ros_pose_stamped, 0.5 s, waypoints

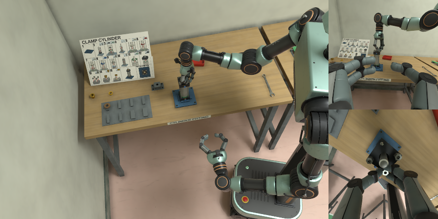R 594 -237 1042, 0 0 -100, -48 -88 0, 2, tips 0 -9 145, 12 7 146, -12 13 147. L 422 95 1080, 37 -92 11, -93 -37 0, 29, tips 0 24 129, 12 -23 131, -12 -23 131. Base. Camera 395 754 2317, 19 -52 -84, -97 -21 -9
right_pose: {position: {x: 0.5936, y: -0.2375, z: 1.0424}, orientation: {x: -0.969, y: 0.248, z: -0.002, w: 0.001}}
right_gripper: {position: 0.0020}
right_thumb: {thumb_x: 0.0000, thumb_y: -0.0093, thumb_z: 0.1454}
right_index: {index_x: 0.0115, index_y: 0.0071, index_z: 0.1461}
right_middle: {middle_x: -0.0115, middle_y: 0.0127, middle_z: 0.1465}
left_pose: {position: {x: 0.4220, y: 0.0947, z: 1.0804}, orientation: {x: 0.554, y: -0.375, z: 0.615, w: 0.418}}
left_gripper: {position: 0.0293}
left_thumb: {thumb_x: 0.0000, thumb_y: 0.0235, thumb_z: 0.1292}
left_index: {index_x: 0.0115, index_y: -0.0230, index_z: 0.1306}
left_middle: {middle_x: -0.0115, middle_y: -0.0227, middle_z: 0.1305}
base: {forward: 0.0000, left: 0.0000, turn_left: 0.000}

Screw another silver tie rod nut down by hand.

right_pose: {position: {x: 0.5939, y: -0.2403, z: 1.0430}, orientation: {x: -0.803, y: 0.596, z: -0.001, w: 0.000}}
right_gripper: {position: 0.0000}
right_thumb: {thumb_x: 0.0000, thumb_y: -0.0031, thumb_z: 0.1434}
right_index: {index_x: 0.0115, index_y: 0.0043, index_z: 0.1449}
right_middle: {middle_x: -0.0115, middle_y: 0.0076, middle_z: 0.1454}
left_pose: {position: {x: 0.4217, y: 0.0943, z: 1.0805}, orientation: {x: 0.553, y: -0.375, z: 0.615, w: 0.418}}
left_gripper: {position: 0.0290}
left_thumb: {thumb_x: 0.0000, thumb_y: 0.0236, thumb_z: 0.1292}
left_index: {index_x: 0.0115, index_y: -0.0224, index_z: 0.1308}
left_middle: {middle_x: -0.0115, middle_y: -0.0226, middle_z: 0.1301}
base: {forward: -0.0001, left: 0.0000, turn_left: 0.000}
